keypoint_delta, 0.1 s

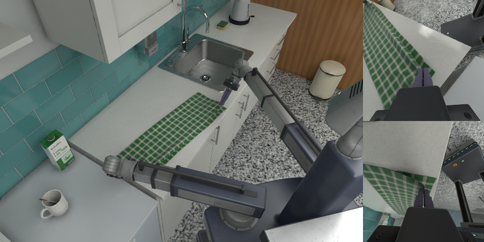R 237 1079 1127, -41 81 -42, 79 9 -61, 2. L -166 1080 664, 45 82 37, 20 31 -93, 2. Camera 1123, 0 74 67, 100 0 0

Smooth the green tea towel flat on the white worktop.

R492508486521515515513513519 L509508514486514476491519469
